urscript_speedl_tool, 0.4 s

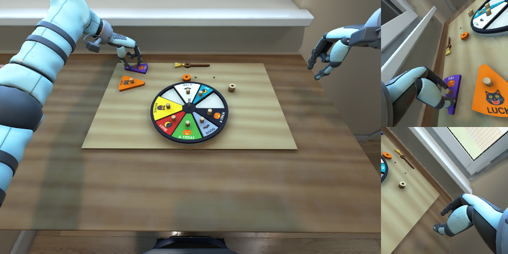R 292 233 310, 0 100 0, 0 0 100, 14, tips 13 21 105, 13 58 106, 5 37 62. L -204 346 493, 0 100 0, -83 0 -55, 13, tips 13 -21 105, 12 -57 106, 6 -37 62. Base. Head 0 35. Camera 1155, 0 84 54, 100 0 0

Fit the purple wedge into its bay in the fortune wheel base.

speedl(in_tool([0.000, 0.000, 0.000, 0.00, 0.00, 0.00]), a=5) # right
rq_move(212) # right
set_thumb([0.000, 0.000, 0.000]) # right
set_index([0.000, 0.000, 0.000]) # right
set_middle([0.000, 0.000, 0.000]) # right
speedl(in_tool([0.001, 0.000, 0.000, 0.00, 0.00, 0.00]), a=5) # left
rq_move(241) # left
set_thumb([0.000, -0.015, 0.000]) # left
set_index([0.003, 0.018, 0.000]) # left
set_middle([0.000, 0.000, 0.000]) # left
set_base([0.000, 0.000, 0.000])
set_head([0.00, 0.00])
